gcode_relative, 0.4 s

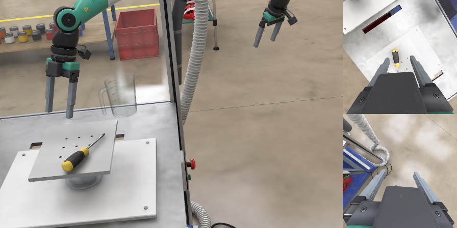R 193 -198 972, 39 0 -92, 0 -100 0, 80. L 42 703 1069, -9 34 -94, 88 47 9, 59. Base. Camera -1008 979 1609, 75 -44 -49, -55 -83 -10

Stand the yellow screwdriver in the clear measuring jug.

T2 G91 G1 X-1.9 Y0.0 Z0.3
